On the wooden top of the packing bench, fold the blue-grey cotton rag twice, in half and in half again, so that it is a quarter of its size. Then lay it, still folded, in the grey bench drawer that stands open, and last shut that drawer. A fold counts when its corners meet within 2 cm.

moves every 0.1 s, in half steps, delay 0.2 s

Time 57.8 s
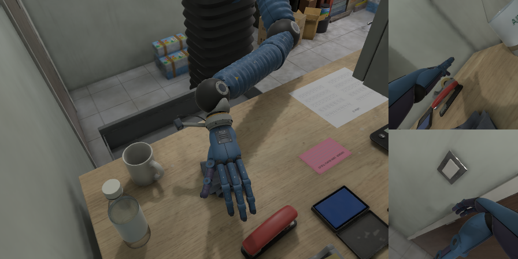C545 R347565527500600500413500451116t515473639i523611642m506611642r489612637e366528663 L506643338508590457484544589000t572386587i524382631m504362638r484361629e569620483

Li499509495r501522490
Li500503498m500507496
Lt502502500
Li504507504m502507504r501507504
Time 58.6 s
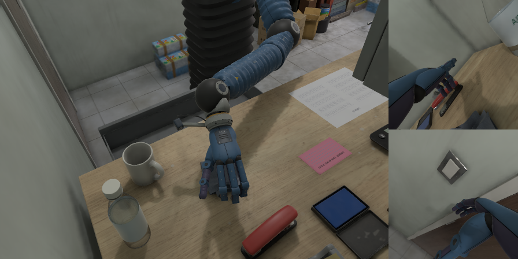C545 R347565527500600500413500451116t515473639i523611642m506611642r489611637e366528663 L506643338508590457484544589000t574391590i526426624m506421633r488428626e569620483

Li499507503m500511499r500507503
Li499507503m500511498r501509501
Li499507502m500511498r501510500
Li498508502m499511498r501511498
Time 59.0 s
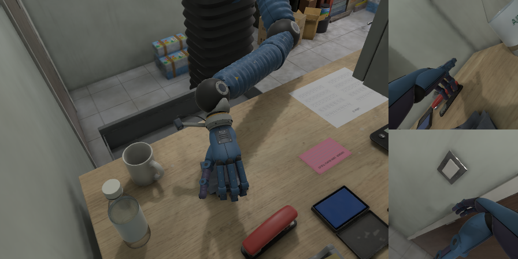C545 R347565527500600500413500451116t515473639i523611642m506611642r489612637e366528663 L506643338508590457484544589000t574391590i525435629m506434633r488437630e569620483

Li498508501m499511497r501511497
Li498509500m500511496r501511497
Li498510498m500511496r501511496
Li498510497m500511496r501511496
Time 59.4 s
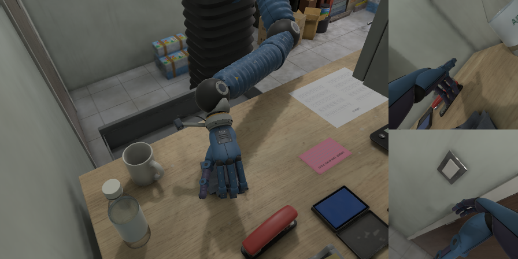C545 R347565527500600500413500451116t515473639i523611642m506611642r489612637e366528663 L506643338508590457484544589000t574391590i523445631m505449630r489451628e569620483

L502504504506500502500i498511496m499510495r501510495
L503520508514500503500i498510496m499510494r501508496
L501532512520500504500i498510496m499508495
L501534514524500504500i498510495
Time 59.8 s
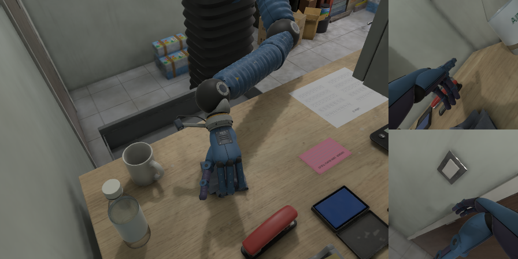C545 R347565527500600500413500451116t515473639i523611642m506611642r489612637e366528663 L506644338507591460484541590000t574391590i521458627m505463624r490465622e569620483

L501528516518500503500i499508496
L499522518510500501500
L498514520
L498506522
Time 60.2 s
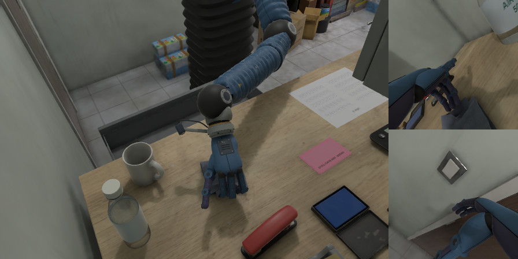C545 R347565527500600500413500451116t515473639i523611642m506611642r489612637e366528663 L506652342505596473483527595000t574391590i519470622m505469620r491468621e566620483

L498502522
L498498522
L496492520
L495486518
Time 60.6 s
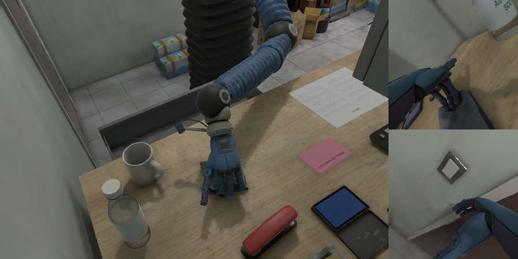C545 R347565527500600500413500451116t515473639i523611642m506611642r489611637e366528663 L505655345505596474483527595000t574391590i518471621m505469620r491468621e568623485

L497478516
L497474514
L497474510
L495474508
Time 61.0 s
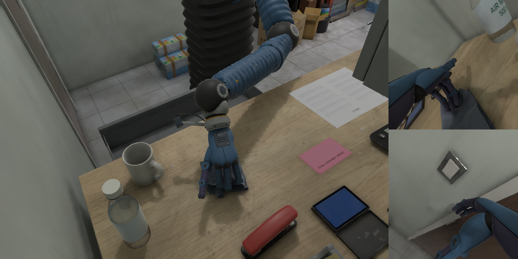C545 R347565527500600500413500451116t515473639i523611642m506611642r489611637e366528663 L504652349505596474483527595000t574391590i518471621m505469620r491468621e569624486

L493474509
L488478507
L488486505
L488500501
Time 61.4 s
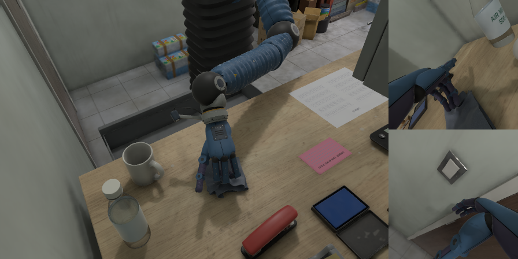C545 R347565527500600500413500451116t515473639i523611642m506611642r489611637e366528663 L502648350505596474483526595000t574391590i518471621m505469620r491468621e570623485

L492510499
L496516500
L500516500
L502516498
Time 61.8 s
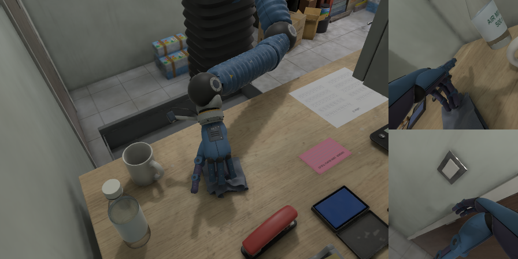C545 R347565527500600500413500451116t515473639i523611642m506611642r489611637e366528663 L500649350505596474483526595000t574391590i518471621m505469620r491468621e567623485

L502510500
hold
hold
hold
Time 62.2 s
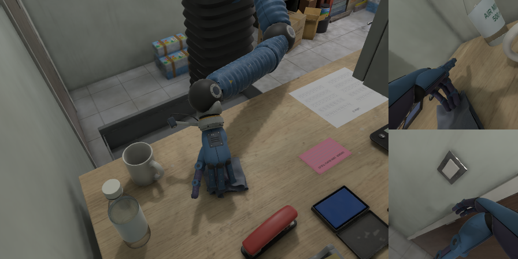C545 R347565527500600500413500451116t515473639i523611642m506611642r489612637e366528663 L500653349505596474483526595000t574391590i518471621m505469620r491468621e566624485

L502480500496500500500e498492494
L506466494494500498500
L512466477494500498500
L517480461
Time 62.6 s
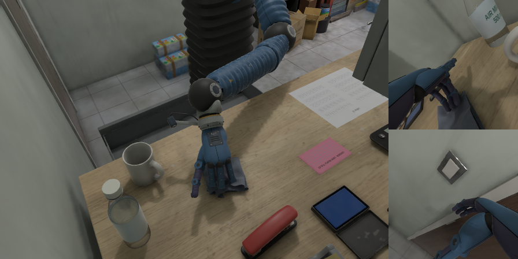C545 R347565527500600500413500451116t515473639i523611642m506611642r489612637e366528663 L500651348505596473483528594000t574391590i518471621m505469620r491468621e567624485

L522492450
L522500452
L518508469
L511516485
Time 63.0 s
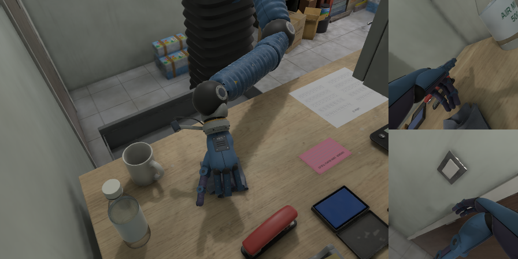C545 R347565527500600500413500451116t515473639i523611642m506611642r489611637e366528663 L504649339506596471483529594000t574391590i518471621m505469620r491468621e564619482

L508522497
L504524506
L502514506
hold
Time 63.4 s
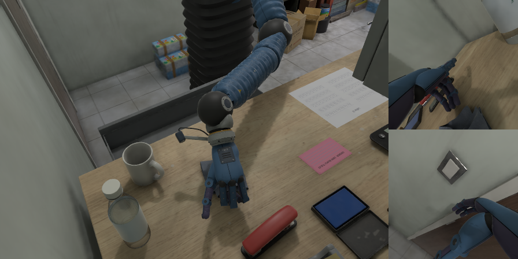C545 R347565527500600500413500451116t515473639i523611642m506611642r489612637e366528663 L506653336506596471483530594000t574391590i518471621m505469620r491468621e561618481

hold
hold
L501500510
L499504518
L498502520
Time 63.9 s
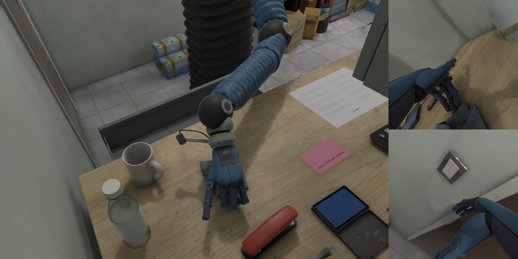C545 R347565527500600500413500451116t515473639i523611642m506611642r489611637e366528663 L506655336506595471483530594000t574391590i518471621m505469620r491468621e561619482

L498496520
L498492520
L498490520
L497488518
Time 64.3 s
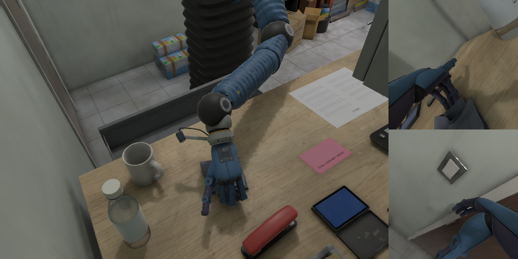C545 R347565527500600500413500451116t515473639i523611642m506611642r489611637e366528663 L505656339506595471483530594000t574391590i518471621m505469620r491468621e564621483

L497488516
L497486514
L497480512
L499476512e500492494
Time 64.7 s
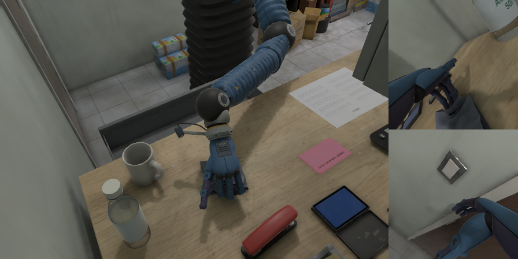C545 R347565527500600500413500451116t515473639i523611642m506611642r489612637e366528663 L505655343506595471483530594000t574391590i518471621m505469620r491468621e566623484

L499478510
L501484508
hold
hold
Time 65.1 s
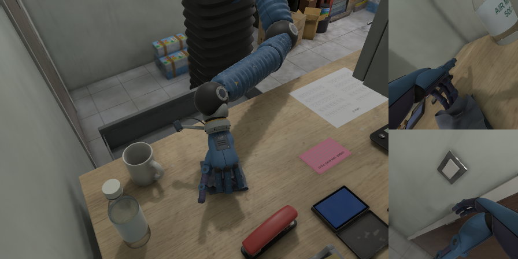C545 R347565527500600500413500451116t515473639i523611642m506611642r489612637e366528663 L504652344506595471483530594000t574391590i518471621m505469620r491468621e568622484

L500496502
L500494502
L498488504
L494482506
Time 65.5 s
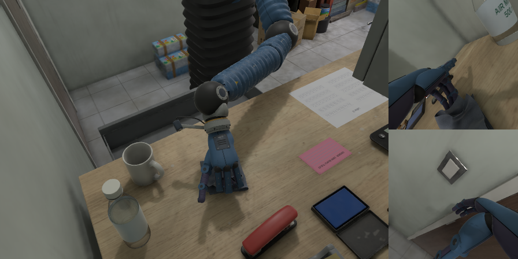C545 R347565527500600500413500451116t515473639i523611642m506611642r489611637e366528663 L504652344506595471483530594000t574391590i518471621m505469620r491468621e568622484

L490482507
L486486505
L484492503
L484496501
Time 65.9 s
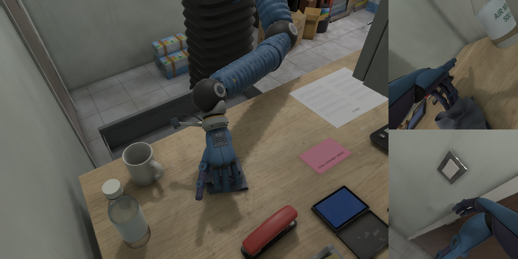C545 R347565527500600500413500451116t515473639i523611642m506611642r489611637e366528663 L502649345506595471483530594000t574391590i518471621m505469620r491468621e567621484

L490502501
L494506498
L498508498
L498508498
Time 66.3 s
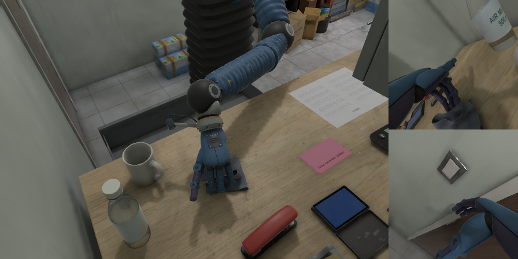C545 R347565527500600500413500451116t515473639i523611642m506611642r489612637e366528663 L500650344506596471483530594000t574391590i518471621m505469620r491468621e564622484

L500504500
L502498502
hold
hold
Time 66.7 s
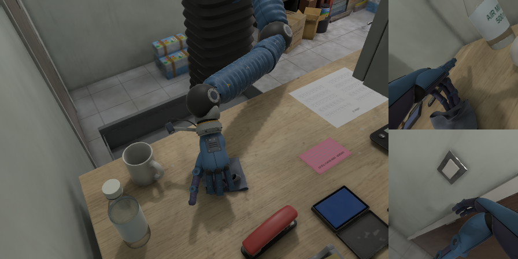C545 R347565527500600500413500451116t515473639i523611642m506611642r489611637e366528663 L499652344506595471483530594000t574391590i518471621m505469620r491468621e563622484

hold
L502498496
L503502490
L503502488
L503500488
L505498484
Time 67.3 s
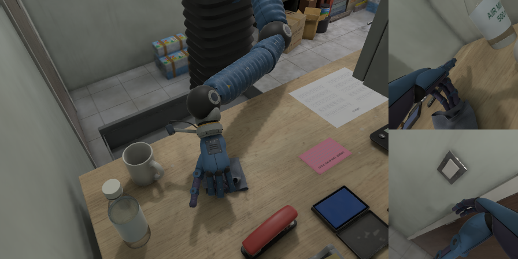C545 R347565527500600500413500451116t515473639i523611642m506611642r489612637e366528663 L499653342506596471483530594000t574391590i518471621m505469620r491468621e562622483

L508496477
L510490477
L513484481
L513476485
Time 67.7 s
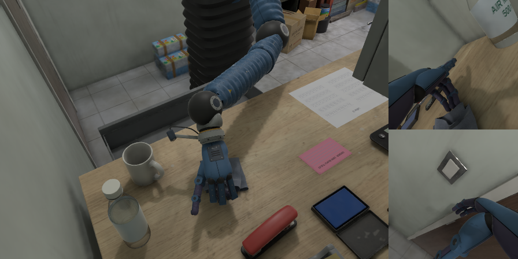C545 R347565527500600500413500451116t515473639i523611642m506611642r489612637e366528663 L500654338506596471483530594000t574391590i518471621m505469620r491468621e559620482

L511472491
L508480497
L504490502
hold
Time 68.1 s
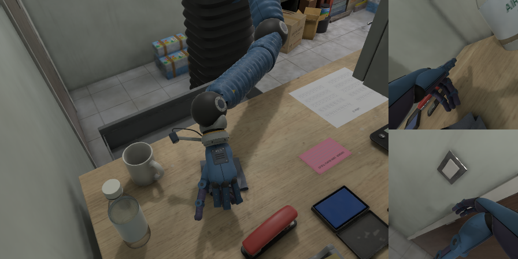C545 R347565527500600500413500451116t515473639i523611642m506611642r489611637e366528663 L502651334506596471483530594000t574391590i518471621m505469620r491468621e557617480

hold
L500474504
L500456506
L501450514502500502500
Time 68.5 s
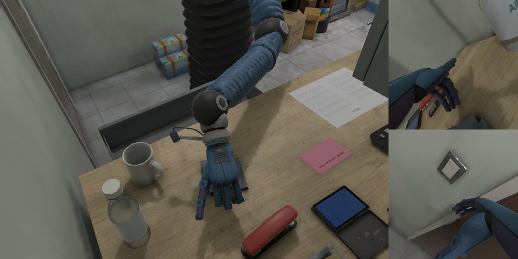C545 R347565527500600500413500451116t515473639i523611642m506611642r489612637e366528663 L503650334506596471483530594000t574391590i518471621m505469620r491468621e558616480

L500458530506502502500
L500468554512506501500
L500482576516506501500e541510511
L500490586518508503500
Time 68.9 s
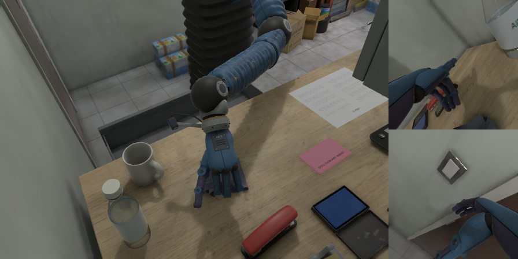C545 R347565527500600500413500451116t515473639i523611642m506611642r489612637e366528663 L502642338505596473484527595000t574391590i518471621m505469620r491468621e560615479

L499492588520508502500
L498492584520508502500
L498492576518506503500
L498492560514506501500
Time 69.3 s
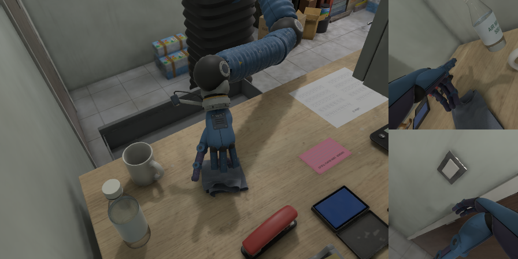C545 R347565527500600500413500451116t515473639i523611642m506611642r489612637e366528663 L502640356502599485489515598000t574391590i518471621m505469620r491468621e571619483

L499494544510504501500
L500494524
L501496510504500500500
hold
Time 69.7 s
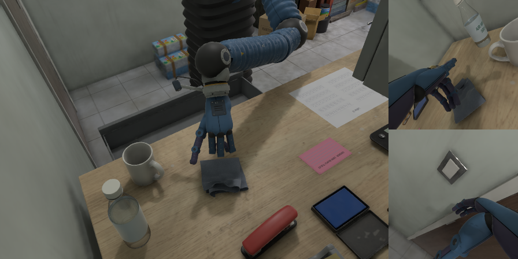C545 R347565527500600500413500451116t515473639i523611642m506611642r489612637e366528663 L502640367501600494492506600000t574391590i518471621m505469620r491468621e577621486

hold
hold
Lt509511507i502491507m500497503r500499501
Lt514548529i504471517m501479514r497489508
Lt493587547i506438522m501455520r496469516
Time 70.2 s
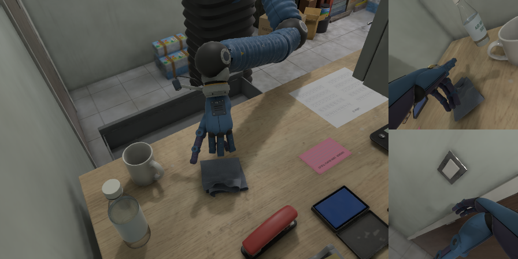C545 R347565527500600500413500451116t515473639i523611642m506611642r489611637e366528663 L502640368501600495492505600000t574391590i518471621m505469620r491468621e576621486

Lt445612541i504435513m501440516r497441516
Lt430589519i500453502m500452508r499443509
Lt449549500i498478497m500471503r502462502
Lt480518495i499492498m500482500r502479498
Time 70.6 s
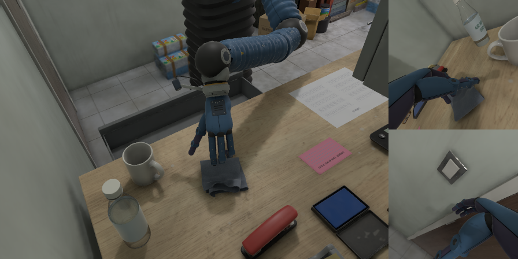C545 R347565527500600500413500451116t515473639i523611642m506611642r489611637e366528663 L502640368501600495492505600044t568477639i525411645m506425641r487434638e576621486

Lt494506498m500489499r502488498
Lt497502499r501493498
Lt498493502i500503500m500505500r500502499
L500498504t499489502i500507500m500509500r500508500
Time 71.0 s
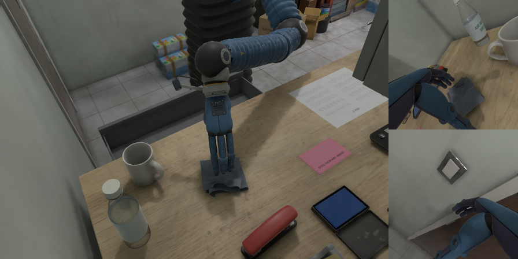C545 R347565527500600500413500451116t515473639i523611642m506611642r489612637e366528663 L502640368501600495492505600116t517526639i523389642m506391642r489391638e576621486

L500500504t499487502i500509500m500512500r500511500
L502500504t500491503i500510500m500511500r500511500
L502500502t500489501i500510500m500511500r500510500
L500500502t500490500i500511500m500510500r500510500
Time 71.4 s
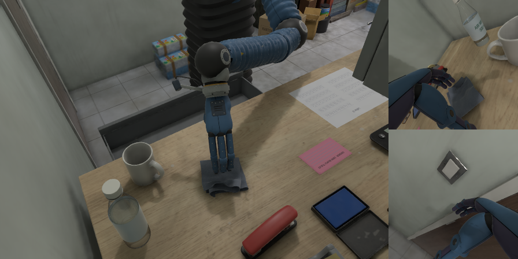C545 R347565527500600500413500451116t515473639i523611642m506611642r489612637e366528663 L501640368501600495492505600103t515516641i523396642m506399642r489397638e576622486

L500500504t500490500i500511500m500510500r500510500
L500500504t500497500i500511500m500511500r500511500
L502500502t500497500i500510500m500511500r500511500
L502500502i500510500m500511500r500511500
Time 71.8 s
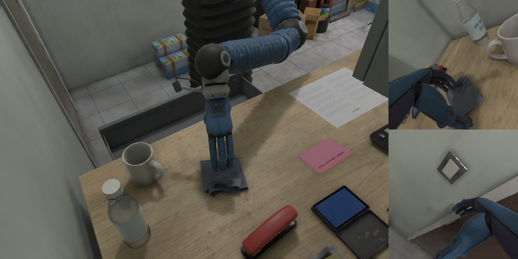C545 R347565527500600500413500451116t515473639i523611642m506611642r489612637e366528663 L502641368501600495492505600077t515503642i523410642m506412642r489410637e576622486

Lt500494499i500510500m500511500r500511500
L500500504t500494501i500511500m500511500r500511500
Lt500493501i500511500m500505500r500505500
L500500504t500491501i500505500m500504500r500505500
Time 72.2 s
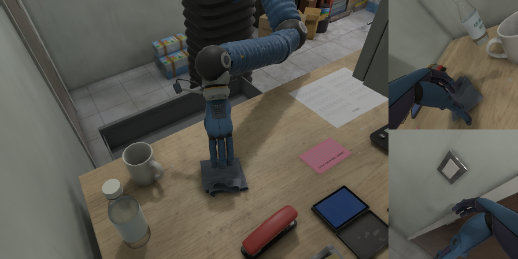C545 R347565527500600500413500451116t515473639i523611642m506611642r489612637e366528663 L502642368501600495492505600060t515500643i523423642m506427642r490425638e576622486

L502500502t500489501i500504500m500502500r500504500
L502500502t500489501
L502498504t500493501i499506499m500503499
L500496504t500501500i500501500m500501500
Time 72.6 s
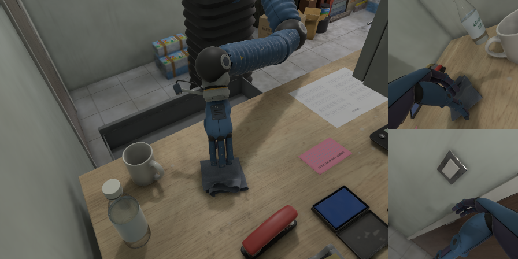C545 R347565527500600500413500451116t515473639i523611642m506611642r489611637e366528663 L502643368501600495492505600042t515490644i523433642m506434642r490433638e576623487

Lt500499499
Lt500492500i500503499m500501499
Lt501479501i499510497m500505498
L502502504t499500500i500499500m500499500
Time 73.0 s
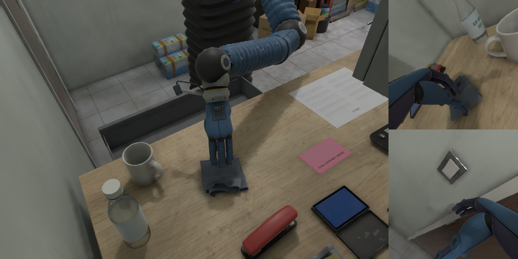C545 R347565527500600500413500451116t515473639i523611642m506611642r489611637e366528663 L501644368501600495492505600035t515485644i523436642m506436642r490435637e576623487

L504516504t500507499
L504526502
L502524502i500498501
L502520502t500501500
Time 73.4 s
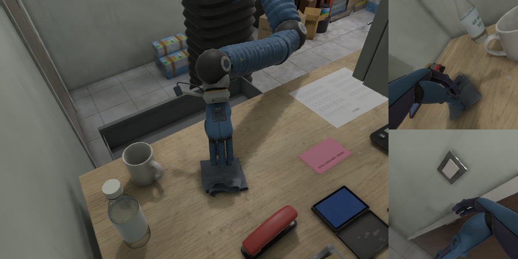C545 R347565527500600500413500451116t515473639i523611642m506611642r489611637e366528663 L502646368501600495492505600027t515478645i523437641m506436641r490435637e577624487

L502516504
L502510504
L500502504
hold
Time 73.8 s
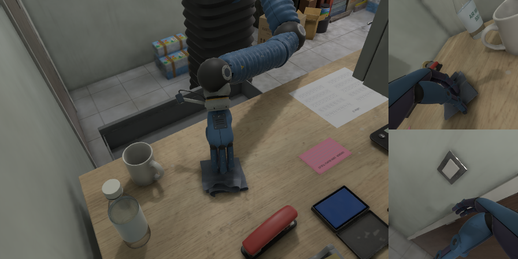C545 R347565527500600500413500451116t515473639i523611642m506611642r489612637e366528663 L502651368501600495492505600031t515482644i523435642m506435642r490435637e576626489

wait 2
Lt500497500i500503500m500502500r500503500
Lt500495500i500505500m500504500r500505500
Lt500495500i500505500m500504500r500505500
Lt500495500i500505500m500504501r500505500
